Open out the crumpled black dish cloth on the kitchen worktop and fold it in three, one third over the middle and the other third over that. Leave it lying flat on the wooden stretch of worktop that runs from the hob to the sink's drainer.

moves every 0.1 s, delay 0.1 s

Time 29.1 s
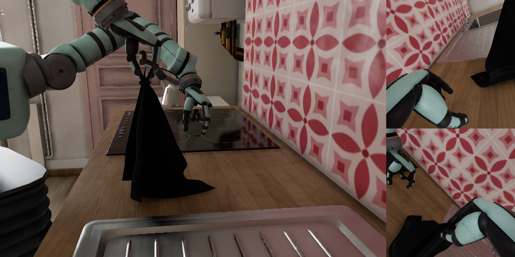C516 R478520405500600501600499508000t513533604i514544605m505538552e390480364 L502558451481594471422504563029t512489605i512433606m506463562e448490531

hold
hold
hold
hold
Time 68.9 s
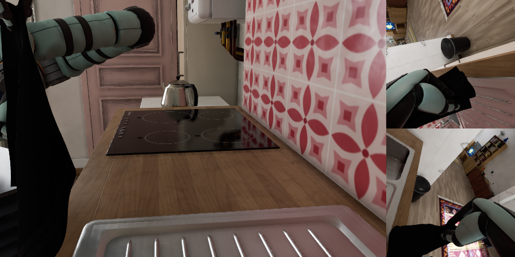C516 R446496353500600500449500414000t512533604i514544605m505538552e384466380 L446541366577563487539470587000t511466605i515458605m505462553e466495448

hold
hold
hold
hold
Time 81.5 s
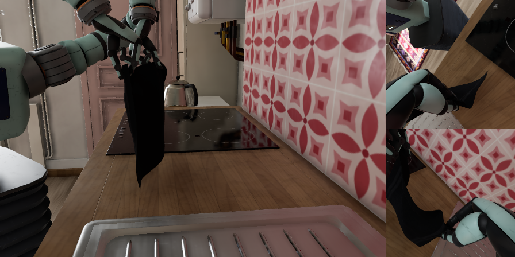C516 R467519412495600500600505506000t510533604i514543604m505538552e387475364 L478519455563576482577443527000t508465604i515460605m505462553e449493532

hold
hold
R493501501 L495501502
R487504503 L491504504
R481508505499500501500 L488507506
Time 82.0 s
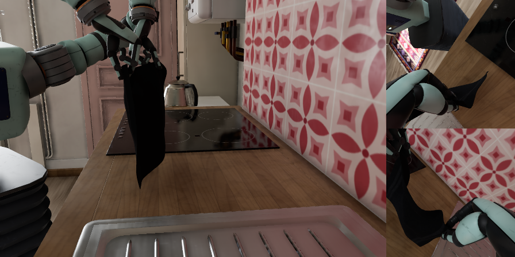C516 R465520413495600500600505506000t510533604i514543604m505538552e386474363 L477520456563576482577443527000t508465604i515460605m505462553e448493533

R481511504 L489511507
R494515500500500501500 L500515503
R510519495 L514518496
R522521492 L523521491
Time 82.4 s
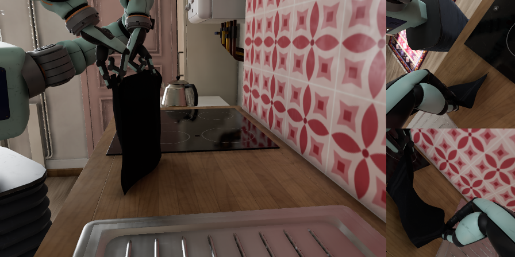C516 R461526414494600499600506506000t510533604i514543604m505538552e387476362 L476526457563576482577442527000t508465604i515460605m505462553e446494535

R527521490500500499500 L527521490
R526522490500500497500 L527521491
R524522491500500495500 L524522492
R522523492500500495500 L522523492
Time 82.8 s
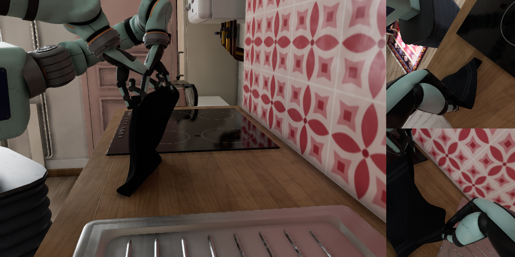C516 R472535410494600500600506506000t510534604i514543604m505538552e391483363 L487535454562577482578443527000t508465604i515460605m505462553e451495531

R522525491500500495500 L523524491
R523526491501500494500 L524524491
R524526491501500494500 L524525491
R523525491500500494500 L523525491e514506485
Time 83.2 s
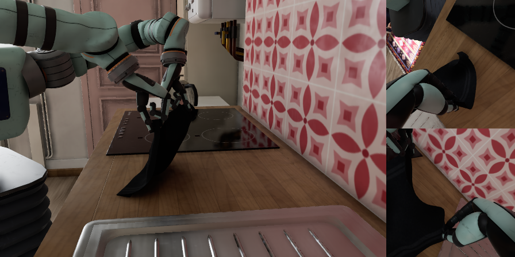C516 R484548406502600501600498506000t509534604i514543604m505538552e398496365 L499548450562576482578443527000t508465604i515460605m505462553e459499524

R523525491500500494500 L523525491
R522525492500500493500 L523524491
R521525492500500491500 L522525492
R521526492500500490500 L522526491
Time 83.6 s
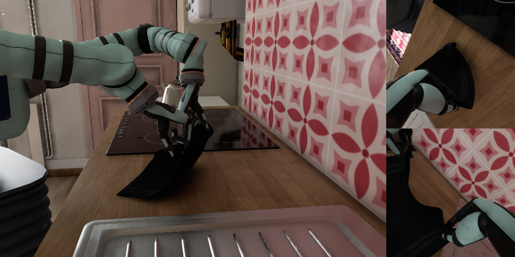C516 R494559403509600501599491506000t509534604i514543604m505538552e401505368 L509559446562576482578443527000t508465604i515460605m505462553e463501519

R521527492501500490500 L522526491
R521526492501500489500 L522525492
R520524492501501489500 L521523492
R514518493500501491500 L516517494
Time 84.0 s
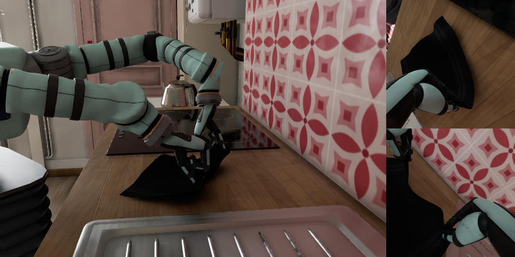C516 R506572399525597502597475506000t510533604i514543604m505538552e403523375 L521572442562576482578443527000t508465604i515460605m505462553e470509509

R508511496500500493500i504480489 L510510496
R503503498500500495500 L504504498
hold
R497498500
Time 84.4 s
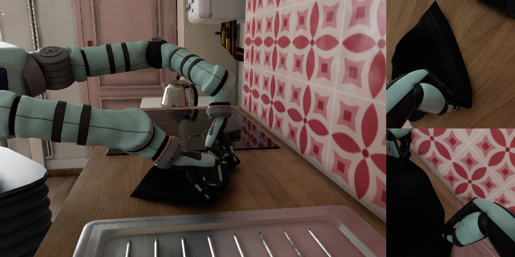C516 R510577397532595502595468506000t509533604i514543604m505538552e403528379 L525577441562576482578443527000t508465604i515460605m505462553e472511507

hold
hold
hold
hold
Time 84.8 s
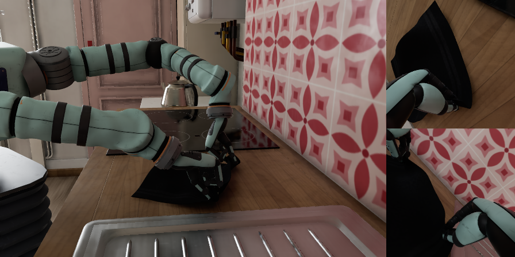C516 R511577397533595502594467506000t509533604i514543604m505538552e403528380 L525577441562576482577443527000t508465604i515460605m505462553e472511507

R495497500
R495496501
hold
hold
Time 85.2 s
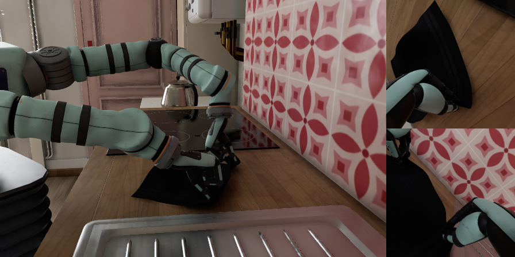C516 R510577397533595502594467506000t509533604i514542604m505538552e403527379 L525577441563576482577443527000t508465604i515460605m505462553e472511507

hold
R496498500
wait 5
R493494501500500501500 L495494501
R489489503500500503500 L491489502
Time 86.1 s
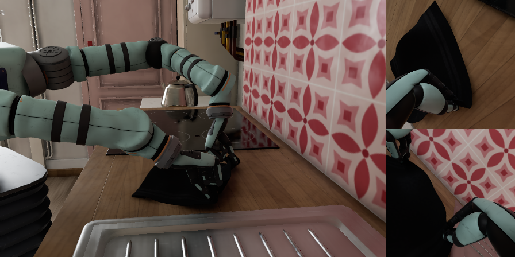C516 R510577397532595502594468505000t509533604i514542604m505538552e403526378 L525577441562576482577443527000t508465604i515460605m505462553e471511507

R483481504499500507500 L485482504
R478474506499500509500 L479476506
R474469508500501510500 L474470508
R471466509500502511500 L472466509
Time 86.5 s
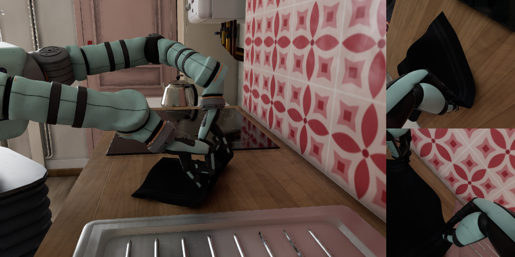C516 R503568400523597501597477505000t509534604i514542604m505538552e402514371 L518569443563576482577442527000t508465604i515460605m505462553e467506514

R470464510500502511500 L470465510
R469463510500502511500 L469464510
R468463510500502510500 L469464509
R468463511500502510500 L469465509
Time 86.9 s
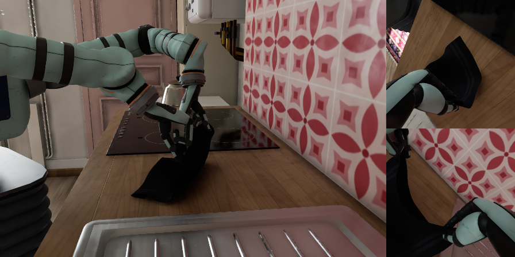C516 R491553404508600500600492502000t508534604i514542604m505538552e398498367 L505554448563575482577442527000t508465604i515460605m505462553e460499523

R469463511500503509500 L469465510
R469463510500503509500 L469466510
R469464510500503509500 L469467510
R469465510501503508500 L469467510
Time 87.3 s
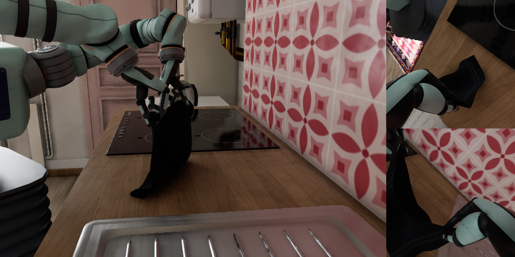C516 R477538408495600500600505498000t508534603i514542604m505538552e393484367 L492539452563575482577442527000t508465604i515460605m505462553e452495530

R470467510501503508500 L470470509
R472469509500503508500 L471473508
R474473509500503507500 L473476508
R476478508501503506500 L476480508
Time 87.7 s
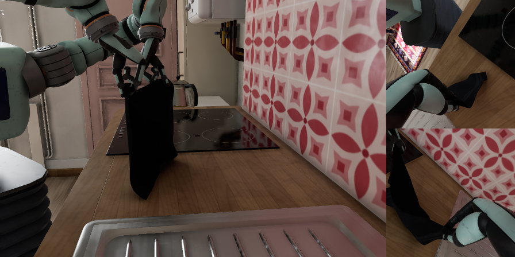C516 R465525413485599501599515493000t508534603i514542604m505538552e388474369 L479527456563575482577442527000t508465604i515460605m505462553e447494534

R479485507501503506500 L479486506
R483491505500502505500 L483491505
R488495503500501503500 L488496503
R492498502501501502500 L493498501
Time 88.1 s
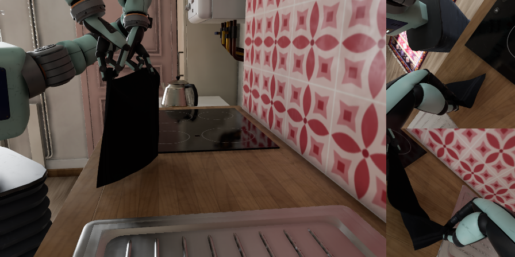C516 R457520415478597502597522489000t508534603i514542604m505538552e385471369 L471522459563576482577442527000t508465604i515460605m505462553e443494537

L496498500
R498499500500500501500
hold
R498498500
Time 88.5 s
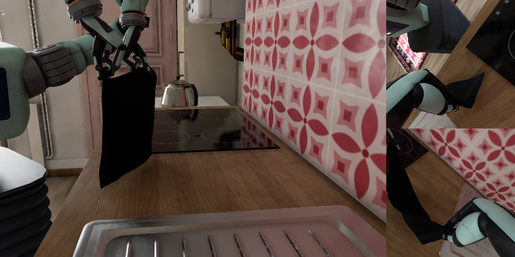C516 R456520416476597503596524489000t508534603i514541604m505538552e385471369 L471522459563576482577443527000t508465604i515460605m505462553e443494537

L498499500
hold
R499499499
R500499499
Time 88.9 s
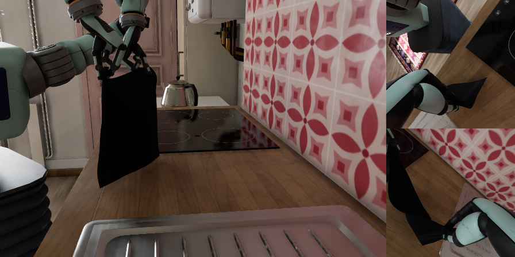C516 R456520416476597503596524489000t508534603i514541604m505538552e385471369 L470523459563576482577443527000t508465604i515460605m505462553e443494537

hold
hold
hold
hold
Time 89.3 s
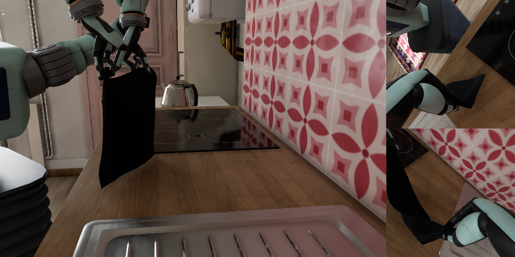C516 R456520416476597503596525489000t508534603i514541604m505538552e386471369 L471523459563576482577443527000t508465604i515460605m505462553e443494537

hold
hold
hold
hold
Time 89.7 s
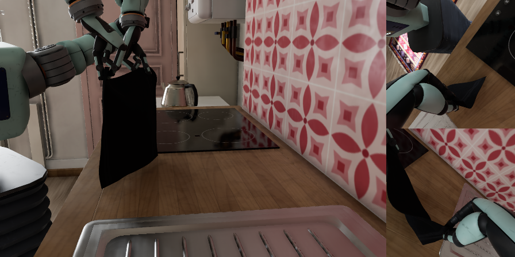C516 R456520416476597503596524489000t508534603i514541604m505538552e386471369 L470523459563576482577443527000t508465604i515460605m505462553e443494537

hold
hold
hold
hold
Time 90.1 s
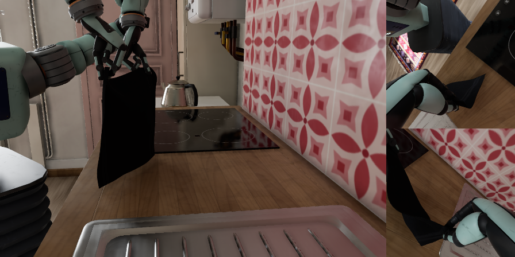C516 R456520416476597503596524489000t508534603i514541604m505538552e386471369 L470523459563576482577443527000t508465604i515460605m505462553e443494537

hold
hold
hold
hold
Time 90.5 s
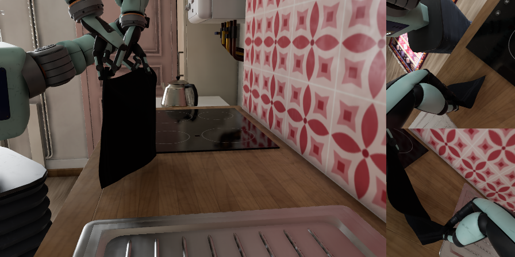C516 R456520416476597503596524489000t508534603i514541604m505538552e386471369 L470523459563576482577443527000t508465604i515460605m505462553e443494537

hold
hold
hold
hold
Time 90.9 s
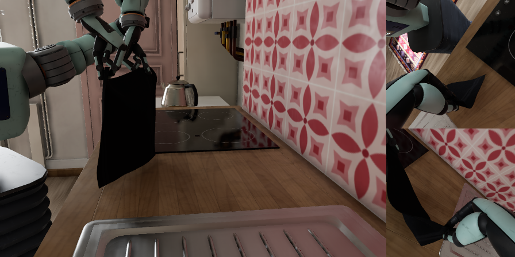C516 R456520416476597503596524489000t508534603i514541604m505538552e386471369 L470523459563576482577443527000t508465604i515460605m505462553e443494537

hold
hold
hold
hold
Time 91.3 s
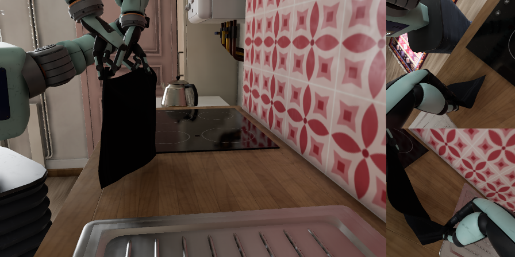C516 R456520416476597503596524489000t508534603i514541604m505538552e386471369 L470523459563576482577443527000t508465604i515460605m505462553e443494537

hold
hold
hold
R506502497 L506501497
R515505495500500499500 L515504494
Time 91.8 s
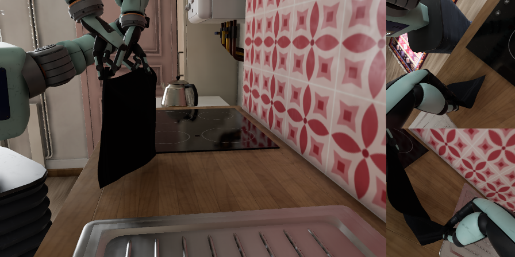C516 R457520415476597503596524489000t508534603i514541604m505538552e386471370 L472523459563576482577443527000t508465604i515460605m505462553e444494536

R523510491500499497500 L524509492
R529516489499498495500 L530514490
R530520489499497494500 L530518489
R528523490499496493500 L528521489
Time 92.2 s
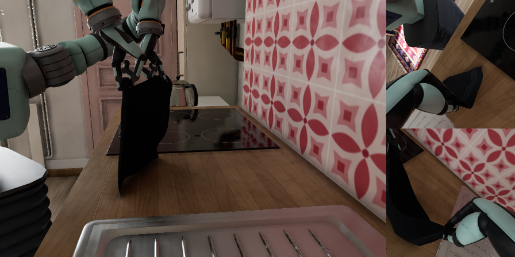C516 R470527411481598502598519491000t508534603i514541604m505538552e392479372 L484530454562577482578443527000t508465604i515460605m505462553e450494532

R525526491500496492500 L526524490
R523529491500497491500 L524526491
R523530491499497491500 L523527492e513504487
R523530491499497491500 L523527492
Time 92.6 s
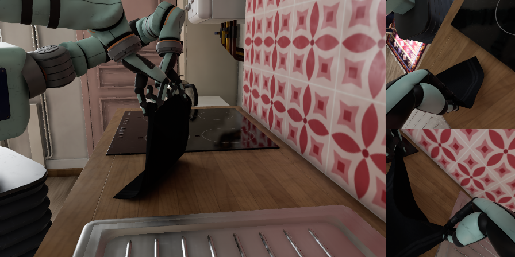C516 R482540407492600500600508497000t508534603i514541604m505538552e397489371 L496542450562577483578443527000t508465604i515460605m505462553e456496526

R522530491500498491500 L524527491
R522530491500498491500 L524528492
R523530491500498491500 L523528492
R522530492500498490500 L523528492
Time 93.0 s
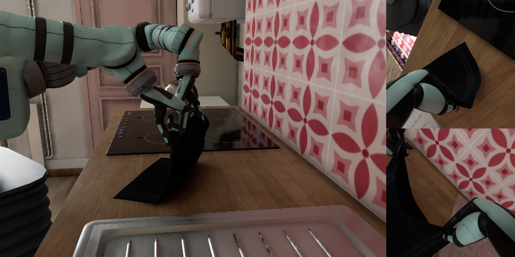C516 R493554403504600500600496500000t508534603i514541604m505538552e401502371 L508555447562576482578443527000t508465604i515460605m505462553e462500520

R521531492500497489500 L523529492
R521531492500497488500 L522529492
R521531491501498487500 L522529492
R520530491501498487500 L522527492
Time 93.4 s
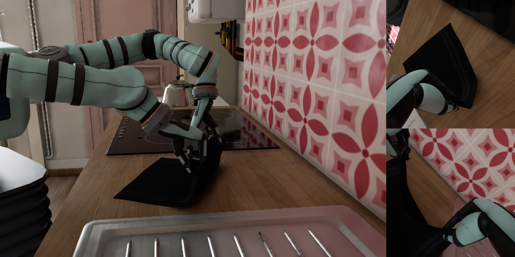C516 R504568400520598501598480504000t508534603i514541604m505538552e403516374 L518569443562577483578443527000t508465604i515460605m505462553e469507512

R516524493500498488500 L518522493e509512483
R510516495500499491500 L512515495
R503507498500500494500 L505506498
R499501499500500497500
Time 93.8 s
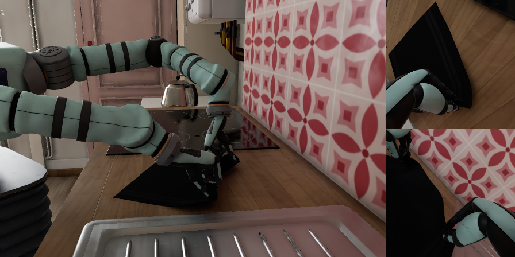C516 R510576397532595502595468505000t508534603i514541604m505538552e403527379 L525577441562576482578443527000t508465604i515460605m505462553e472511507

R497498500
hold
hold
hold
R495498500
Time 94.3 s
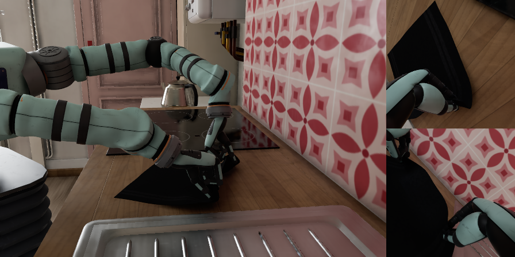C516 R511577397533595502594467506000t508534603i514541604m505538552e403527380 L525577441563576482577443527000t508465604i515460605m505462553e472511507

hold
R495498500
hold
hold
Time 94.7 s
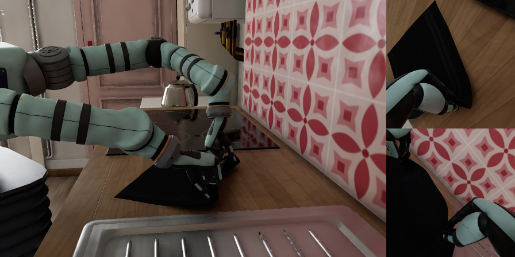C516 R510577397533595502594467506000t508534603i514541604m505538552e403527378 L525577441563576482577443527000t508465604i515460605m505462553e471511507

hold
hold
R494492501500500501500 L496493500
R490486502500501502500 L492486501
R485478504500502502500 L486479503
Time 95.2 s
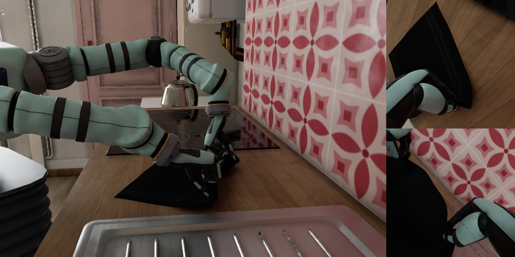C516 R509574398531595502595469505000t508534603i514541604m505538552e403523376 L524574441563576482577443527000t508465604i515460605m505462553e471509508

R479474506500502502500e496473478 L481475506
R473476508500502502500 L476476508
R470482509500502501500 L472482509
R470494509500502500500 L471494509
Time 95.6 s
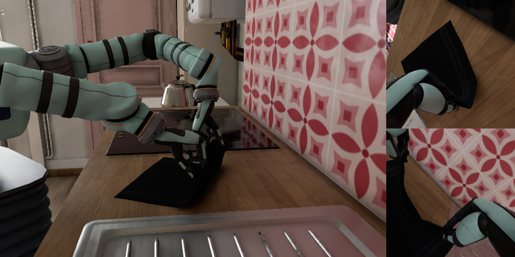C516 R499565401530596500596470502000t508534603i514541604m505538552e400510366 L514565444563576482577442527000t508465604i515460605m505462553e466504516

R473505509500503499500 L474505508
R484513505500502498500 L486513505
R496518501501501498500 L497518501
R503520498501500498500 L504520498
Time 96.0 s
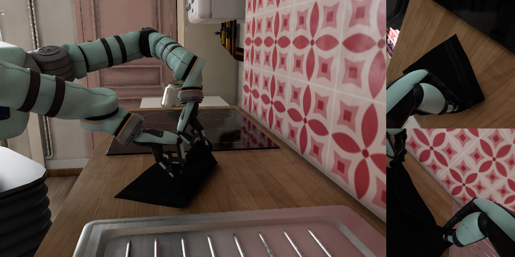C516 R493570403532595500595468499000t508534603i514541604m505538552e399511362 L508571447563576482577442527000t508465604i515460605m505462553e464504519

R506519497 L507519497
R505515497500500499500 L506514497
R502509499 L502508498
R500503499 L500503500
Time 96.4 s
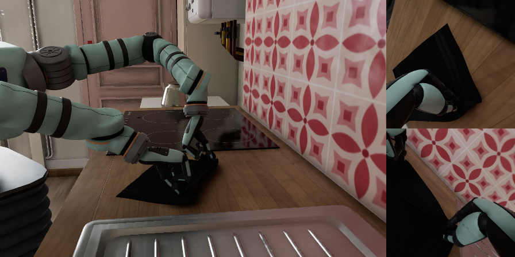C516 R495578402534594500594466499000t508534603i514541604m505538552e400517364 L511578445562576482577443527000t507465604i515460604m505462553e466507516

hold
R498499500500500499500 Li502513494
hold
hold
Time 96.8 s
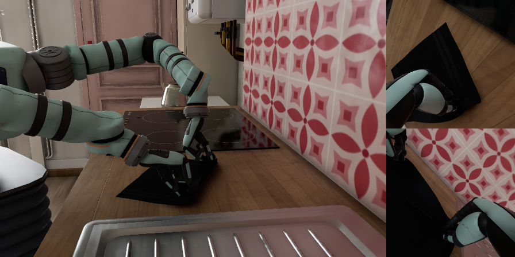C516 R495578402534594500594466499000t508534603i515541604m505538552e400518364 L511578446563576482577443527000t507465604i515461604m505462553e467508516

hold
hold
R499498500
R500498500
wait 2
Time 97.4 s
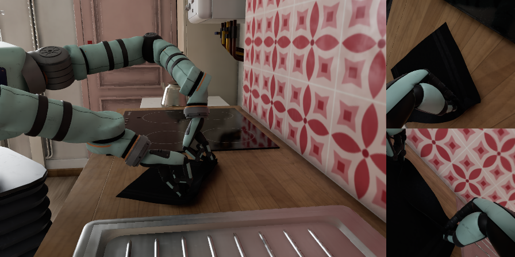C516 R496578402534594500594466499000t508534603i514541604m505538552e400518364 L511578446563576482577443527000t506465604i515461604m505462553e467508516

hold
R501492500 L501493500
R504486499 L504486500
R506481499 L507480500
R508478499 L509478501
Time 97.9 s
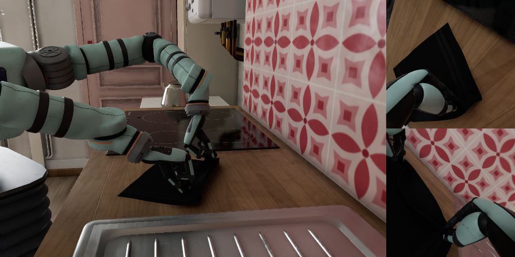C516 R498574402534594500594466499000t508534603i515541604m505538552e401515365 L512574446562576482577443527000t507465604i515461604m505462553e466507516

R509481499 L510481500
R509486499 L510487500
R506498499 L507498500
R502509500 L503509500
